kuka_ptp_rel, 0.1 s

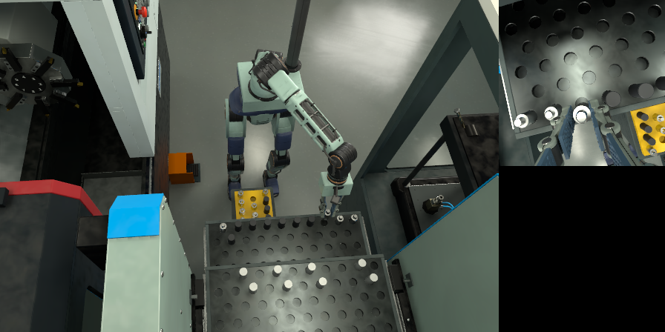R joints 17 42 50 78 -42 63 40, 651 124 363, 26 -2 -97, -5 -100 0, 24. Torso joints 454. Base. Camera 1144 -276 1723, -46 10 -88, 13 99 4

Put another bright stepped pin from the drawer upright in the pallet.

PTP_REL {A1 2.98, A2 -2.80, A3 1.15, A4 4.69, A5 1.13, A6 -1.85, A7 0.24}
GRIP(14.1)
